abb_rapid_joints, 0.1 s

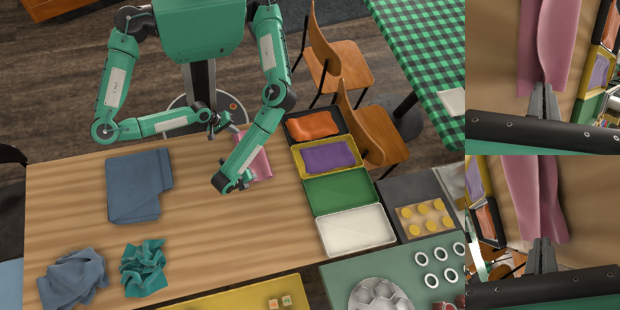R joints 64 29 -104 123 -152 42 119, 396 77 43, 21 69 -70, 0 -71 -70, 2. L joints 86 -5 -129 55 -83 101 -117, 620 97 32, -21 69 -69, 0 71 71, 2. Torso joints 658. Base. Camera 1040 -144 1293, -39 13 -91, 25 97 3
T_ROB_R: MoveAbsJ [63.8,29.1,-103.9,122.9,-152.5,42.3,118.6], vmax, fine, tool0;
T_ROB_R: g_MoveTo 1.8;
T_ROB_L: MoveAbsJ [85.8,-4.9,-128.7,55.2,-82.9,101.0,-116.9], vmax, fine, tool0;
T_ROB_L: g_MoveTo 1.9;
Set_torso [657.6];
Set_base [0.0,0.0,0.0];

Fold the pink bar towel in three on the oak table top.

T_ROB_R: MoveAbsJ [64.2,29.9,-104.2,123.4,-152.3,41.9,118.5], vmax, fine, tool0;
T_ROB_R: g_MoveTo 3.0;
T_ROB_L: MoveAbsJ [85.6,-5.5,-128.6,54.6,-82.8,101.3,-116.9], vmax, fine, tool0;
T_ROB_L: g_MoveTo 3.0;
Set_torso [656.3];
Set_base [0.0,0.1,0.0];
